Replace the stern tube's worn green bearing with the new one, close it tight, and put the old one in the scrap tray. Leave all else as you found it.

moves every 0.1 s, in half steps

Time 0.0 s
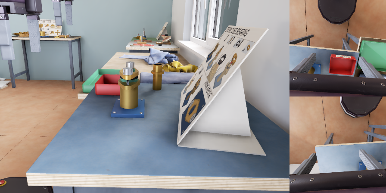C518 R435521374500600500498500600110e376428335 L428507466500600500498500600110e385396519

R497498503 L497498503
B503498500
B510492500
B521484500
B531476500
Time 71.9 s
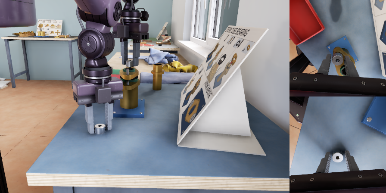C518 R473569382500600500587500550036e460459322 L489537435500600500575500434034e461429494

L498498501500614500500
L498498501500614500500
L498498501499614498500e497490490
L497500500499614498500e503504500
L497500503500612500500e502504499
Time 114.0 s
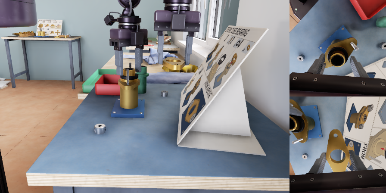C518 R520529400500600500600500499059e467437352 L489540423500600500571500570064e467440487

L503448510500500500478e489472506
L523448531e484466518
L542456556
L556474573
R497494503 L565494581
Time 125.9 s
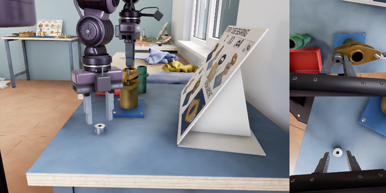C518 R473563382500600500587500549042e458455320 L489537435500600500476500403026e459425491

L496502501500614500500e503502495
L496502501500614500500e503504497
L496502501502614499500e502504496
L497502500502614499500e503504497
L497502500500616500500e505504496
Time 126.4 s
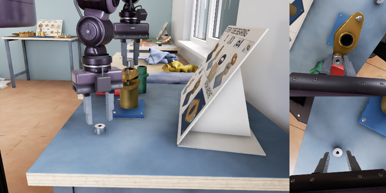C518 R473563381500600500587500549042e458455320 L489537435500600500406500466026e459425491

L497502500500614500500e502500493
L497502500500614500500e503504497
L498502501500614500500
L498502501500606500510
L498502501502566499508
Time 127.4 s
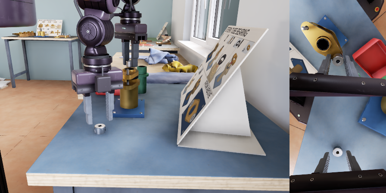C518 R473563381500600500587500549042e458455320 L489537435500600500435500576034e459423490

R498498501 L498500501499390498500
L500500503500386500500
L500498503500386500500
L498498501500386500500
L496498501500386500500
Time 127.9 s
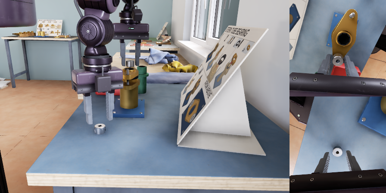C518 R473563381500600500587500549042e458455320 L489537435500600500405500470034e462432496

L496498501500386500500e508524509
L498500501500386500500
L497500500500386500500
L498498501500386500500
L498498501502386499500
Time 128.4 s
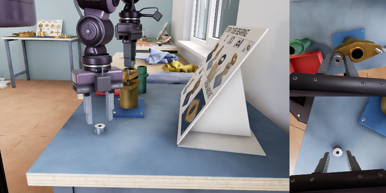C518 R473563381500600500587500549042e458455320 L489537435500600500472500404034e464439499

L497500500500386500500e507524502
L497500500499388498500e502502499
L497498503500388500500e500498497
L497498503500386500500e500500497
L498498501500386500500e502502496
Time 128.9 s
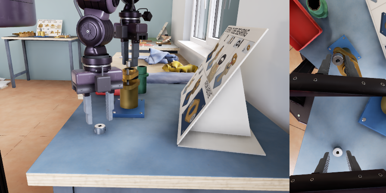C518 R473563381500600500587500549042e458455320 L489537435500600500579500439034e464441500

L498498501500386500500e502502499
L497498500500386500500e502500496
L496500501500386500500e502504499
L498498501500386500500e500500497
L498498501500386500500e502504499
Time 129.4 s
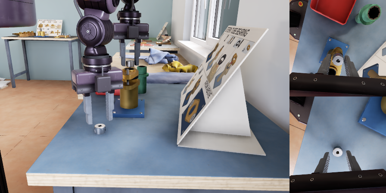C518 R473563381500600500587500549042e458455320 L489537435500600500591500542034e464441500

L498498501500386500500e502500496
L497500503500394500466e502502499
L497498503500434500500
L497498500
hold
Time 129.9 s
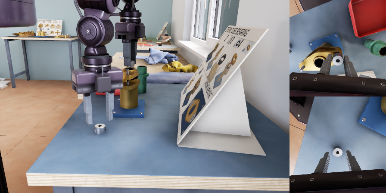C518 R473563381500600500587500549042e458455320 L489537435500600500539500592030e465442500

L497500500
hold
L497500500500508500500
L497500500500548500500e499490493
L497500500500592500500
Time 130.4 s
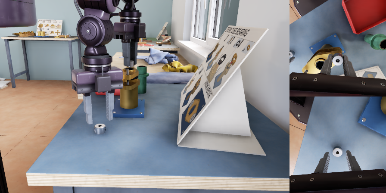C518 R473563382500600500587500549042e458455320 L489537435500600500553500585026e464441500

L497500500500610500500e495474488
L497500500500614500500
L497500500500614500500e494474484
L497500500500614500500
L497500500500614500500
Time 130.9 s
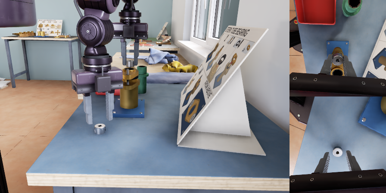C518 R473563382500600500587500549042e458455320 L489537435500600500598500482026e463433497

L497500500500614500500e492472481
L497500500500614500500
L497500500500614500500
L497500500500614500500e491474476
L497500500500614500500e495482481
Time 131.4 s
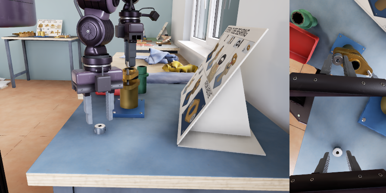C518 R473563382500600500587500549042e458455320 L489537435500600500530500405026e460425492

L497500500500614500500e500494490
L497500500500614500500e503504497
L497500500500614500500e504508499
L497500500502614499500e503504497
L497500500502614499500e503506497
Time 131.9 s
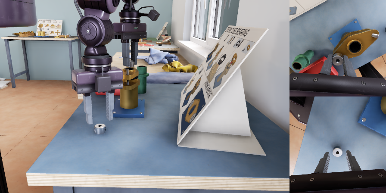C518 R473563382500600500587500549042e458455320 L489537435500600500429500429026e459425491

L497500500500614500500
L497500500500614500500e503504497
L497500500502614499500e506506498
L497500500500614500500e503504497
L497500500500614500500e503504497
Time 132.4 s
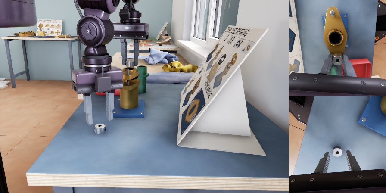C518 R473563382500600500587500549042e458455320 L489537435500600500405500530026e459424491

L497500500500614500500e502502496
L497500500500606500500
L497500500500566500500
hold
hold
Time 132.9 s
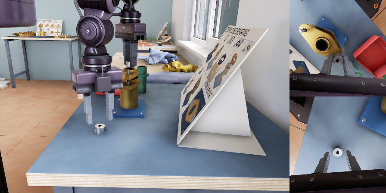C518 R473563382500600500587500549042e458455320 L489537435500600500440500580026e458423490

L497500500500500500500
hold
L497500500500500500510
L497500500500498500508
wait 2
L497500500500500500500
hold
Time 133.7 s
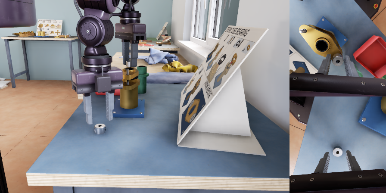C518 R473563381500600500587500549042e458455320 L489537435500600500440500580034e459423490

L500498503500492500500
L500498503500450500500
L498498501500408500500
L498500501499390498500
L497500503499386498500
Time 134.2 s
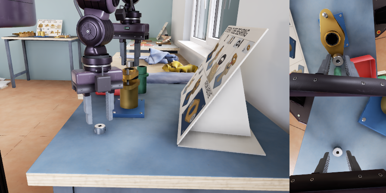C518 R473563381500600500587500549042e458455320 L489537435500600500403500524034e461427493

L497498503500386500500
L498498501500386500500e510526510
L497500500500386500500
L496500501500386500500
L498500501500386500500
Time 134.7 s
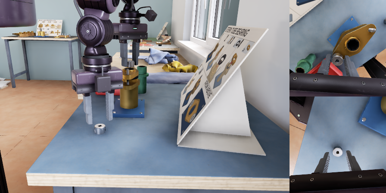C518 R473563381500600500587500549042e458455320 L489537435500600500434500425034e463435498

L498498501500386500500e507522505
L498498501500386500500
L498498501500388500500
L497500503500386500500e505522506
L497500503502386499500e503506495
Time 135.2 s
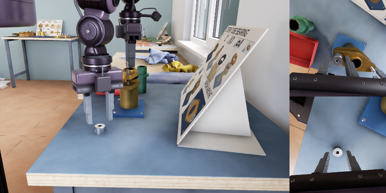C518 R473563381500600500587500549042e458455320 L489537435500600500536500407034e464442501

L497500500502386499500e503504495
L497498500500386500500e501496494
L496498501500386500500
L497498503500386500500e502502499
L498500501499386498500e500498497
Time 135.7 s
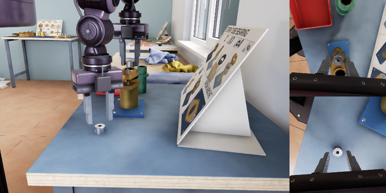C518 R473563381500600500587500549042e458455320 L489537435500600500598500478034e465442500

L498500501499386498500e500500500
L496500501498386501500e500500497
L497498500498386501500
L498498501500386500500e502500496
L497500503500394500466
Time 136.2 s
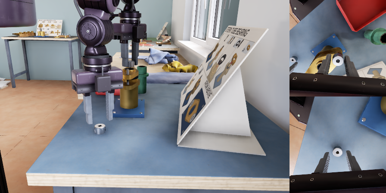C518 R473563381500600500587500549042e458455320 L489537435500600500564500577034e465442500

L498498501500434500500e502502499
hold
hold
hold
hold
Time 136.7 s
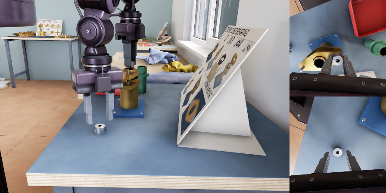C518 R473563381500600500587500549042e458455320 L489537435500600500540500592026e465442500

L497498500500508500500
L497498500500548500500
L497498500500592500500
L497498500500610500500e495476488
L497498500500614500500
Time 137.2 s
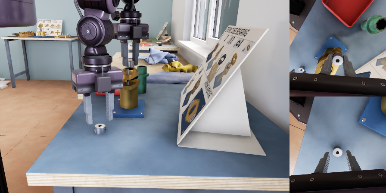C518 R473563382500600500587500549042e458455320 L489537435500600500583500556026e464439499

L497498500500614500500e494472484
L497498500500614500500
L497498500500614500500
L497498500500614500500e493474482
L498498501500614500500
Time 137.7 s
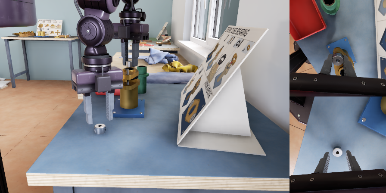C518 R473563382500600500587500549042e458455320 L489537435500600500588500452026e462431495

L498498501500614500500e491472479
L498498501500614500500
L498498501500614500500
L497498500500614500500e497490487
L497498500502614499500e502500496
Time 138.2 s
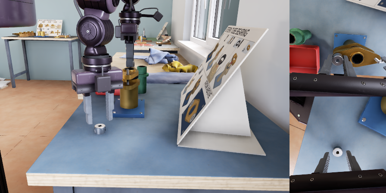C518 R473563381500600500587500549042e458455320 L489537435500600500487500401026e459425491

L497498500500614500500
L497498500500614500500e502502496
L497498500500614500500e505510503
L497498500500614500500e504506499
L497498500500614500500e504506499
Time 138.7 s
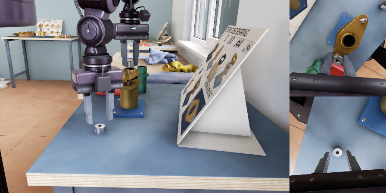C518 R473563382500600500587500549042e458455320 L489537436500600500406500466026e460425491

L497498500500614500500
L497498500500614500500e502502496
L497498500500614500500e503506500
L497498500500614500500e502504499
L497498500500606500510
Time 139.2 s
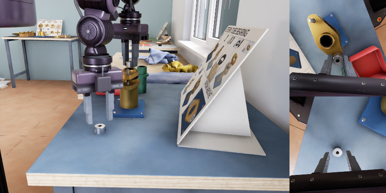C518 R473563382500600500587500549042e458455320 L489537436500600500426500567026e459425491

L497498500500566500508
L497498500500524500500
hold
L498500501500490500500
L497500503500450500500
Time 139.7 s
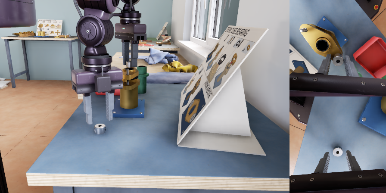C518 R473563381500600500587500549042e458455320 L489537435500600500434500575034e459424490

L498500504500408500500
L500498503499390498500
L498498501499386498500
L497500500500386500500
L497500500500386500500
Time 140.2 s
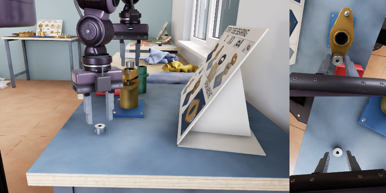C518 R473563381500600500587500549042e458455320 L489537435500600500400500491034e462431496

L497498500500386500500e508522509
L498498501500386500500
L497500503500386500500
L497500503500386500500
L498498501500386500500
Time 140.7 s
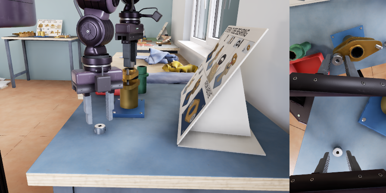C518 R473563381500600500587500549042e458455320 L489537435500600500472500404034e464439499

L498498501500386500500e505520506
L497500503502386499500e504512499
L497498500502386499500e502500496
L497498500500388500500
L497500500500388500500e502500499
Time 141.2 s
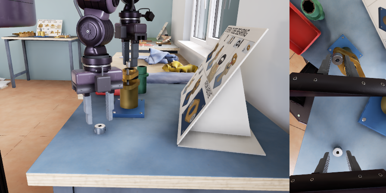C518 R473563381500600500587500549042e458455320 L489537435500600500564500423034e465442500

L497500503500386500500
L498498501499386498500e499494498
L497500503499386498500
L498498501500386500500e500498497
L498500501498386501500e501498494
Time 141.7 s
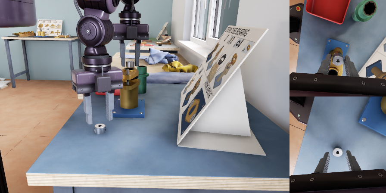C518 R473563381500600500587500549042e458455320 L489537435501600500595499532034e465442500

L498498501500386500500e502502499
L496498501500386500500e502500496
L496498501500394500500
L497500500500434500500
L498500501
